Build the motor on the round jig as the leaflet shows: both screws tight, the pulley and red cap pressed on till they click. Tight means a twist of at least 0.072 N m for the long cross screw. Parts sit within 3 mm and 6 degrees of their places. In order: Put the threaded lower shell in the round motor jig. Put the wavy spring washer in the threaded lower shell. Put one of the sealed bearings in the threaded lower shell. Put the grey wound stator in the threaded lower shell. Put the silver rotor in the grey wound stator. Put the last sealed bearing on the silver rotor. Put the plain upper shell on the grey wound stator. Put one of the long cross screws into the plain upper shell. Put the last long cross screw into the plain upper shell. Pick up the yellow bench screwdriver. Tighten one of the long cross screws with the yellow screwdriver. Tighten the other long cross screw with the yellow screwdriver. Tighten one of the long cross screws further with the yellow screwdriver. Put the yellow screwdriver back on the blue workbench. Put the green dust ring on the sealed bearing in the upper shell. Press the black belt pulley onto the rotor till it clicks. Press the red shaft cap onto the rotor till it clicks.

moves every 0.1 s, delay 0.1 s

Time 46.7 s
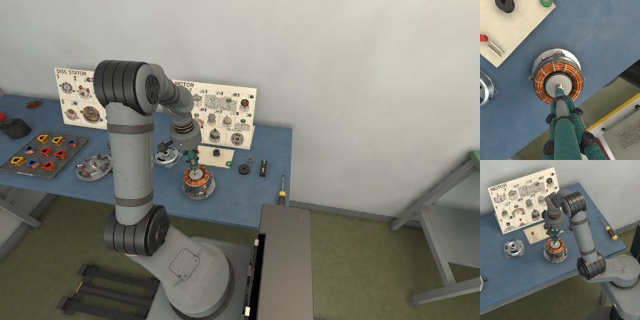C550 R451668380499600501598501481009e445556334

R500505500
R499503500
hold
hold
hold
R500500499500500500514
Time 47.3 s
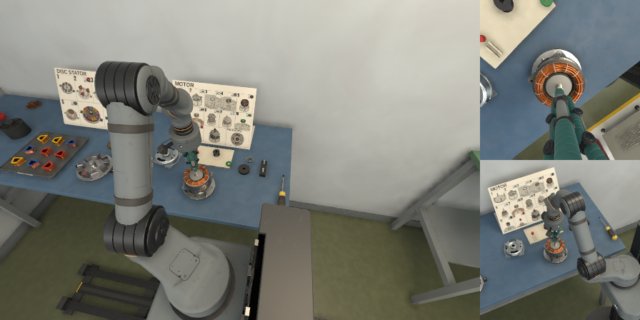C550 R451670380500600500598500481009e444557335

R500500499500500500513
hold
R500500500
hold
hold
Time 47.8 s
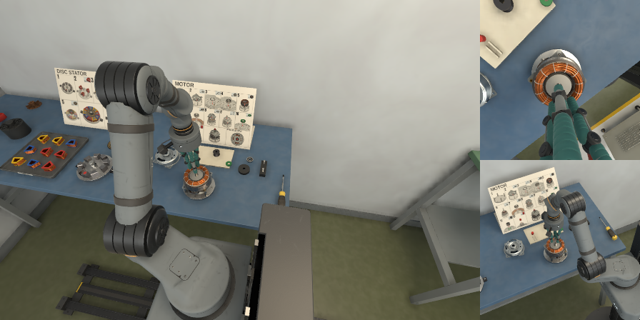C550 R451670380500600500598500481022e444557336

hold
hold
R500492500
R500483500
R500476500
R503475501
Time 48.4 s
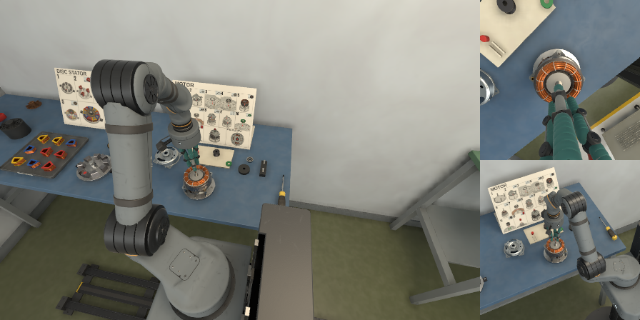C550 R451665380500600501598500481022e444556334

R514483509
R527495519499499500520
R539506527
R546514531
R548518532
